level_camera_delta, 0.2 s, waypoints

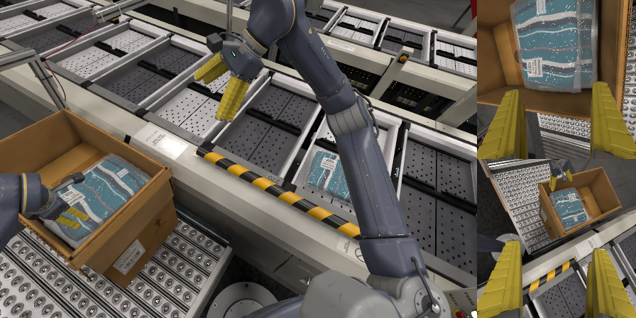R -47 358 444, -56 81 -15, -45 -14 88, 110. L -503 672 272, -24 94 26, 80 34 -50, 110. Camera 1004, 5 81 59, 100 -7 0

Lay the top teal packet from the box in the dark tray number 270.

R500500500 L499551496
